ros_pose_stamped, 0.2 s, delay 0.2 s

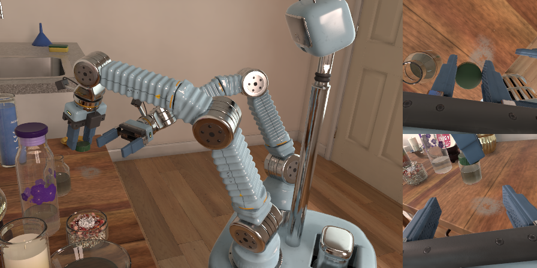R 496 247 850, 22 96 -18, 97 -23 -1, 94. L 537 339 891, 33 -10 -94, -28 -96 1, 39. Camera -99 1082 1303, 34 -87 -37, -92 -38 6
right_pose: {position: {x: 0.4965, y: 0.2470, z: 0.8499}, orientation: {x: -0.602, y: -0.475, z: -0.501, w: 0.401}}
right_gripper: {position: 0.0940}
left_pose: {position: {x: 0.5370, y: 0.3386, z: 0.8911}, orientation: {x: 0.975, y: -0.136, z: 0.172, w: 0.027}}
left_gripper: {position: 0.0387}

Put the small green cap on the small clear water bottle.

right_pose: {position: {x: 0.5111, y: 0.3098, z: 0.8398}, orientation: {x: -0.602, y: -0.473, z: -0.504, w: 0.400}}
left_pose: {position: {x: 0.4948, y: 0.4181, z: 0.9098}, orientation: {x: 0.981, y: -0.080, z: 0.174, w: 0.015}}
left_gripper: {position: 0.0293}
